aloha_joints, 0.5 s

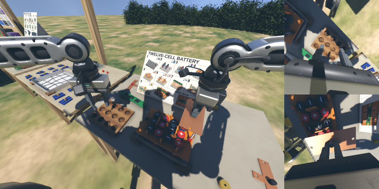R joints 118 38 -111 114 -72 78 0, 385 -130 178, 0 0 -100, 94 -33 1, 15. L joints 116 63 -107 125 103 -89 71, 350 240 181, 0 0 -100, -19 98 0, 50. Torso joints 428. Base. Head 12 41. Camera 123 17 460, 74 16 -65, 21 -98 0
[2.017, 1.106, -1.861, 2.184, 1.792, -1.550, 1.237, 0.45, 2.051, 0.661, -1.943, 1.998, -1.257, 1.367, 0.000, 0.14, 0.428, 0.000, 0.000, 0.000, 0.207, 0.712]

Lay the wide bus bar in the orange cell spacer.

[2.016, 1.106, -1.861, 2.185, 1.791, -1.548, 1.238, 0.45, 1.965, 0.400, -1.919, 1.954, -1.293, 1.266, 0.205, 0.06, 0.429, 0.000, 0.000, 0.000, 0.207, 0.712]
